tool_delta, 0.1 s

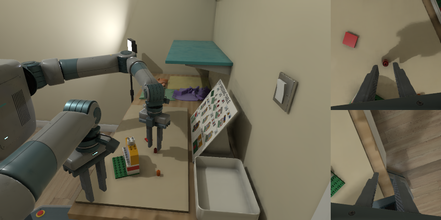R -197 486 440, 0 100 0, -55 0 -83, 36. L -40 552 765, 0 100 0, 89 0 -46, 35. Base. Camera 1384, 1 44 90, 100 -2 0

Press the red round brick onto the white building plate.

R500500500 L500499517500499519500 B500500500
